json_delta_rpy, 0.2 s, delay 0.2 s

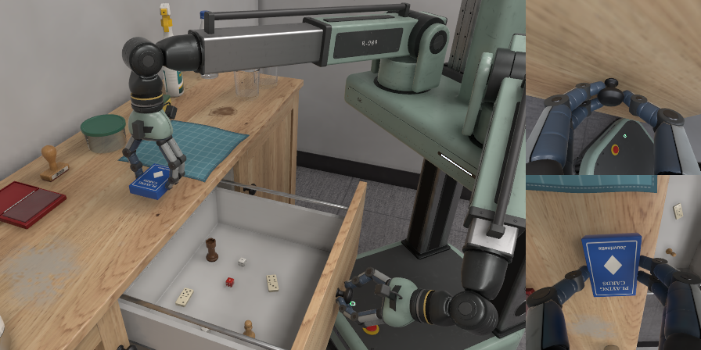R 729 -75 281, 6 7 -100, -72 70 0, 60, tips 0 -39 145, 12 38 146, -12 38 146. L 423 208 84, 43 -79 -43, -62 -61 50, 20, tips 0 19 144, 12 -19 146, -12 -19 146. Camera 823 729 788, -32 -77 -55, -92 39 -1

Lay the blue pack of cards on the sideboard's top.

{"right": {"position": {"x": 0.7, "y": 0.0, "z": -8.5}, "grip": 0.36}, "left": {"grip": 0.05}}
